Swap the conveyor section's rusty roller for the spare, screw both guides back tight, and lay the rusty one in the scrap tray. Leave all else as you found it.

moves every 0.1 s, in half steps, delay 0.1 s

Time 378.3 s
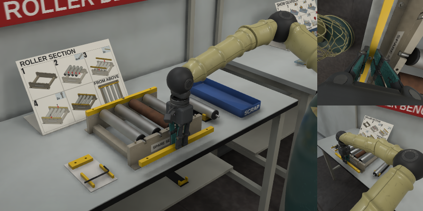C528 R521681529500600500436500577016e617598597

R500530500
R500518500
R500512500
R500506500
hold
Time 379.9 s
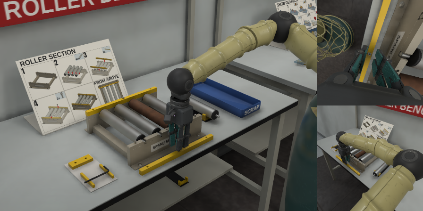C528 R521678529500600500436500577024e617597597

R492418510500516500500e513460488
R481436522499534498500e508464485
R467458538499556498500e502468483
R454480552500578500500e495472481
R448492561500594500500e490474478
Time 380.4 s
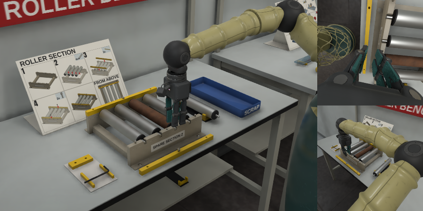C528 R517658534500600500457500590024e620587593

R448498568500602500500e487476476
R449500572501604502500e485478475
R450502569502604501500e483480474
R452502569502604499500e478484473
R452500569502604499500e476484471
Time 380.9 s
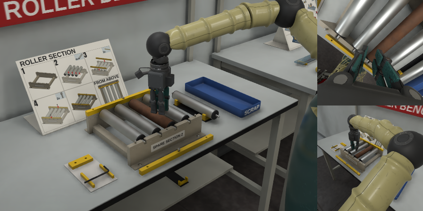C528 R503658552500600500548500588024e616581587

R455500566501602502500e476486471
R457502563502604501500e473490470
R456502561502604501500e468494467
R456500559502604501500e466496468
R457498557501604502500e464500466
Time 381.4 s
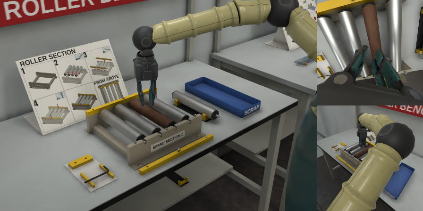C528 R491658570500600500600500510024e608579579

R459500555501604502500e460506465
R458502553502604499500e458514466
R455502549502604499500e451520465
R454502545502600501500e449526464
R454502543502598501500e449536464
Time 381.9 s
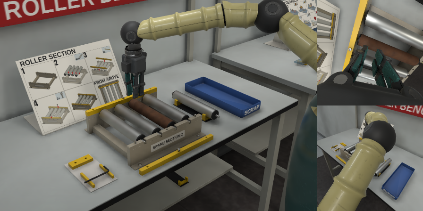C528 R479657585501600500564499423024e597582570

R462506535502580501500
R475514523502552499500
R489518511500526500500
R495516503
R501510502
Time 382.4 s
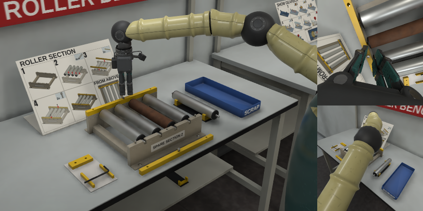C528 R471660592501600499507499400024e587591563

hold
hold
hold
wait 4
R500502500
R500508500
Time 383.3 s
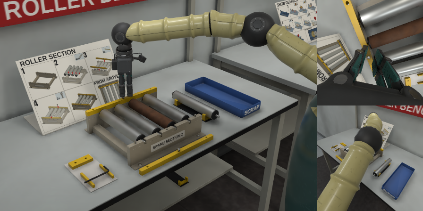C528 R471661593500600500507500400024e587591564

R500514500
R500518500
R500516500
R500510500
R499504498
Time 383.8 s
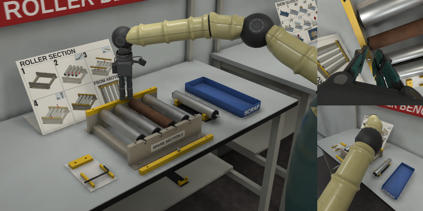C528 R471665593500600500507500400024e586592564

hold
hold
hold
R502500499500502500476
hold
hold
